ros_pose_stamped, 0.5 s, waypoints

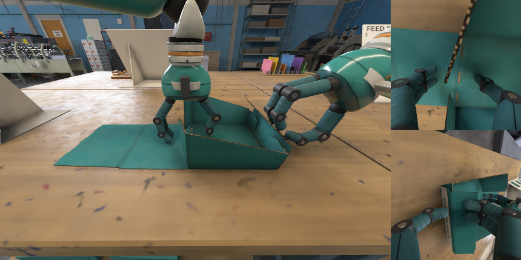R 391 -149 938, 0 65 -76, 0 76 65, 26, tips 0 -22 129, 12 21 130, -12 21 130. L 445 17 897, 0 1 -100, 1 -100 -1, 68, tips 0 43 144, 12 -42 145, -12 -43 145. Base. Head 0 32. Camera 197 0 1065, 85 0 -53, 0 -100 0
right_pose: {position: {x: 0.3913, y: -0.1493, z: 0.9377}, orientation: {x: 0.002, y: 0.938, z: 0.347, w: 0.000}}
right_gripper: {position: 0.0257}
right_thumb: {thumb_x: 0.0000, thumb_y: -0.0217, thumb_z: 0.1288}
right_index: {index_x: 0.0115, index_y: 0.0213, index_z: 0.1300}
right_middle: {middle_x: -0.0115, middle_y: 0.0207, middle_z: 0.1297}
left_pose: {position: {x: 0.4453, y: 0.0171, z: 0.8966}, orientation: {x: -1.000, y: -0.007, z: -0.001, w: 0.004}}
left_gripper: {position: 0.0685}
left_thumb: {thumb_x: 0.0000, thumb_y: 0.0431, thumb_z: 0.1439}
left_index: {index_x: 0.0115, index_y: -0.0422, index_z: 0.1450}
left_middle: {middle_x: -0.0115, middle_y: -0.0429, middle_z: 0.1449}
base: {forward: 0.0000, left: 0.0000, turn_left: 0.000}
head: {pan: -0.002, tilt: 0.560}

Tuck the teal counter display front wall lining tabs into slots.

right_pose: {position: {x: 0.3926, y: -0.1379, z: 0.9255}, orientation: {x: 0.002, y: 0.983, z: 0.185, w: 0.000}}
right_gripper: {position: 0.0303}
right_thumb: {thumb_x: 0.0000, thumb_y: -0.0239, thumb_z: 0.1294}
right_index: {index_x: 0.0115, index_y: 0.0236, index_z: 0.1309}
right_middle: {middle_x: -0.0115, middle_y: 0.0228, middle_z: 0.1304}
left_pose: {position: {x: 0.4451, y: 0.0172, z: 0.8874}, orientation: {x: -1.000, y: -0.007, z: 0.002, w: 0.000}}
left_gripper: {position: 0.0696}
left_thumb: {thumb_x: 0.0000, thumb_y: 0.0451, thumb_z: 0.1447}
left_index: {index_x: 0.0115, index_y: -0.0452, index_z: 0.1459}
left_middle: {middle_x: -0.0115, middle_y: -0.0377, middle_z: 0.1453}
base: {forward: 0.0000, left: 0.0001, turn_left: 0.000}
